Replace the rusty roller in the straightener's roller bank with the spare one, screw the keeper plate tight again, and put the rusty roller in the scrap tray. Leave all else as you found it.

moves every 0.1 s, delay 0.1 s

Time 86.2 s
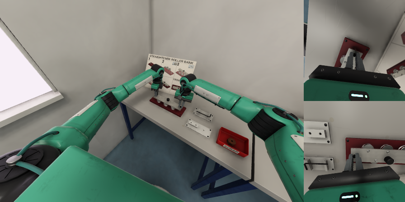C543 R553634376500600500420500560008e603574297 L510634408500600500559500581009e439593349

R500499499500558500500 L500499499499558501500
R500499499500559500500 L500499499500558500500
R500499499500559500500e497508500 L500499499500559500500e500495501
R500499499500559500500 L500499499500559501500
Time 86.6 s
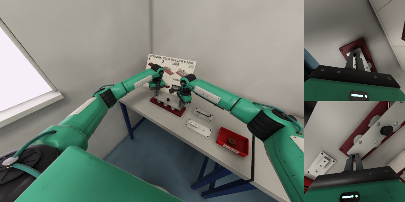C543 R553634376500600500495500600008e603576297 L510634408500600500600500507009e437590350

R500499500500558500500 L500499499500558501500
R500499500500558500500 L501500499500558500500
R500499500501558500500 L501500499500558500500
R500499500501559500500 L501500499500559500500
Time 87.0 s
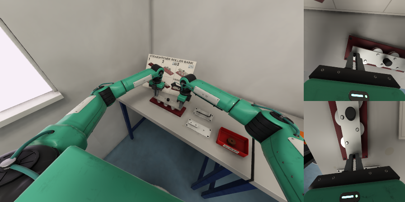C543 R554634376500600500573500568008e603578297 L510634408500600500570500428009e436586351

R500499500501559500500 L501500499500559501500
R500499501501559500500 L501500498500559501500
R501499501500558500500 L501500498499558500500
R501499501500558500500e495510499 L501500498499558500500
